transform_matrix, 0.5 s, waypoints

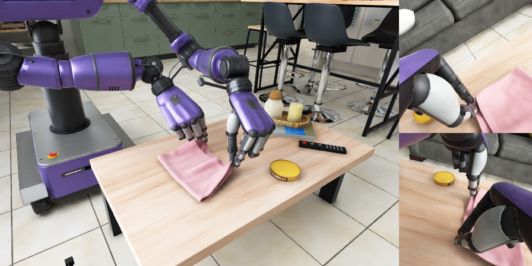R 681 422 67, 2 42 -91, 100 -8 -1, 0, tips 27 65 220, 29 91 220, 11 79 110, -18 76 98, -38 73 89. L 897 428 67, -1 -17 -99, -100 3 1, 0, tips 27 -57 217, 31 -83 218, 11 -79 110, -18 -75 98, -39 -73 89. Camera 1441 -99 584, -73 49 -48, 55 83 0
right matrix: 0.080 0.996 0.023 0.681 0.904 -0.083 0.420 0.422 0.421 -0.013 -0.907 0.067; gripper: 0.000; thumb: 0.027 0.065 0.220; index: 0.029 0.091 0.220; middle: 0.011 0.079 0.110; ring: -0.018 0.076 0.098; little: -0.038 0.073 0.089
left matrix: -0.024 -1.000 -0.015 0.897 -0.985 0.026 -0.171 0.428 0.171 0.011 -0.985 0.067; gripper: 0.000; thumb: 0.027 -0.057 0.217; index: 0.031 -0.083 0.218; middle: 0.011 -0.079 0.110; ring: -0.018 -0.075 0.098; little: -0.039 -0.073 0.089

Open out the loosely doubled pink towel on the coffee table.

right matrix: 0.059 0.998 0.015 0.669 0.906 -0.060 0.420 0.372 0.420 -0.011 -0.907 0.119; thumb: 0.027 0.085 0.213; index: 0.031 0.077 0.215; middle: 0.012 0.078 0.110
left matrix: -0.014 -1.000 -0.012 0.886 -0.984 0.016 -0.176 0.378 0.176 0.010 -0.984 0.119; thumb: 0.028 -0.075 0.213; index: 0.033 -0.070 0.212; middle: 0.011 -0.078 0.110; ring: -0.018 -0.075 0.097; little: -0.038 -0.073 0.089
